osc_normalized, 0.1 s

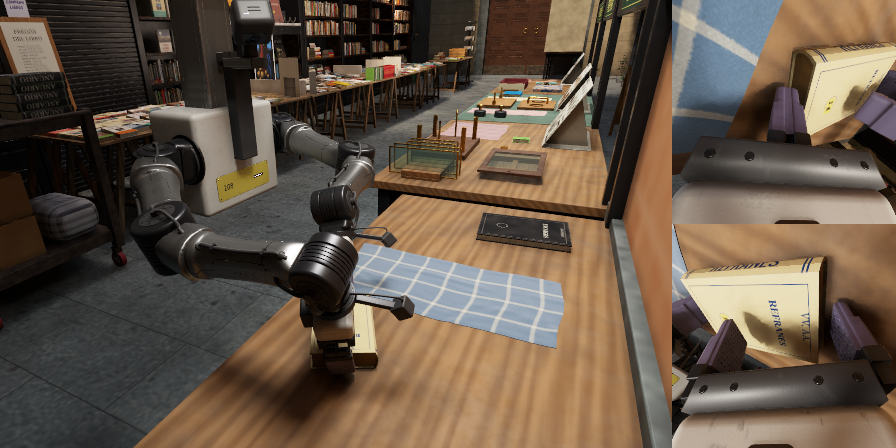R 653 -392 40, -11 39 -91, 50 -77 -39, 94. L 581 -262 23, 37 -40 -84, 36 -77 52, 0. Camera 949 -854 472, -50 77 -40, 85 53 -3

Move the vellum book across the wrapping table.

[-0.003, 0.006, 0.000, 0.000, 0.000, 0.000, -0.99, 0.007, -0.006, 0.000, 0.000, 0.000, 0.000, 1.00]
